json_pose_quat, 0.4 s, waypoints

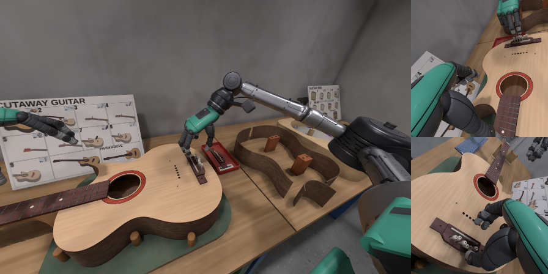R 461 -194 1034, 0 1 -100, 3 100 1, 47, tips 15 16 125, 24 78 125, 6 77 125, -10 41 66, -21 39 59. L 483 154 1102, -6 -27 -96, -53 82 -20, 96, tips 15 12 123, 21 -106 124, 4 -106 125, -13 -107 122, -28 -104 102. Base. Camera 144 -42 1307, 74 -41 -53, -45 -89 6
{"right": {"position": [0.461, -0.194, 1.034], "rotation": [0.001, 0.015, 1.000, 0.004], "gripper": 0.047, "thumb": [0.015, 0.016, 0.125], "index": [0.024, 0.078, 0.125], "middle": [0.006, 0.077, 0.125], "ring": [-0.010, 0.041, 0.066], "little": [-0.021, 0.039, 0.059]}, "left": {"position": [0.483, 0.154, 1.102], "rotation": [0.067, 0.270, -0.952, 0.125], "gripper": 0.096, "thumb": [0.015, 0.012, 0.123], "index": [0.021, -0.106, 0.124], "middle": [0.004, -0.106, 0.125], "ring": [-0.013, -0.107, 0.122], "little": [-0.028, -0.104, 0.102]}, "base": [0.000, 0.000, 0.000]}

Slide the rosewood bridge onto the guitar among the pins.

{"right": {"position": [0.458, -0.191, 1.022], "rotation": [0.000, 0.014, 1.000, 0.005], "little": [-0.021, 0.040, 0.059]}}
